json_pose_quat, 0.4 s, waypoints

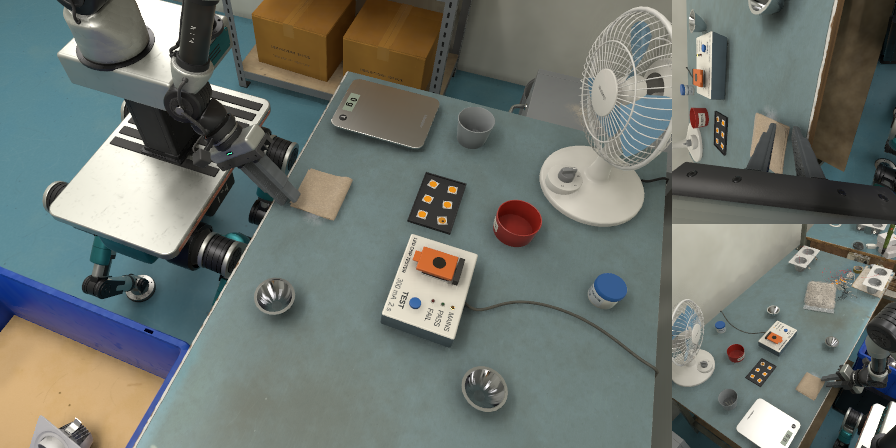R 133 420 26, 0 64 -77, 1 -77 -64, 28. Camera 702 757 890, -52 -21 -83, -37 93 -1
{"arm": {"position": [0.133, 0.420, 0.026], "rotation": [0.341, -0.940, -0.002, -0.002], "gripper": 0.028}}

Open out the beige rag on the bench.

{"arm": {"position": [0.137, 0.430, 0.027], "rotation": [0.339, -0.941, 0.004, 0.000]}}
